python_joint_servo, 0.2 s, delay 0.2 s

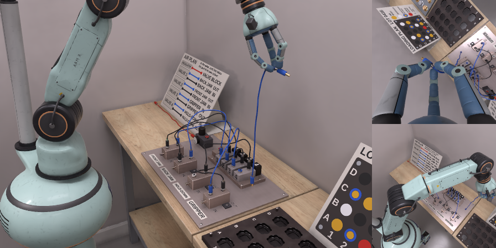R joints 34 19 65 -17 73 -125, 458 -393 467, 10 -45 -89, -4 89 -45, 8, tips 0 -16 147, 9 5 148, -9 5 147. Torso joints 318. Camera -279 -1015 755, 53 73 -44, 81 -59 -2
arm.servo_j([0.599, 0.334, 1.136, -0.294, 1.272, -2.180])
arm.gripper.move(0.008)
arm.move_thumb(0.000, -0.016, 0.147)
arm.move_index(0.009, 0.005, 0.148)
arm.move_middle(-0.009, 0.005, 0.147)
torso.move(0.318)

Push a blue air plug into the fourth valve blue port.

arm.servo_j([0.594, 0.388, 1.137, -0.265, 1.259, -2.154])
arm.gripper.move(0.005)
arm.move_index(0.007, 0.004, 0.146)
arm.move_middle(-0.007, 0.004, 0.146)
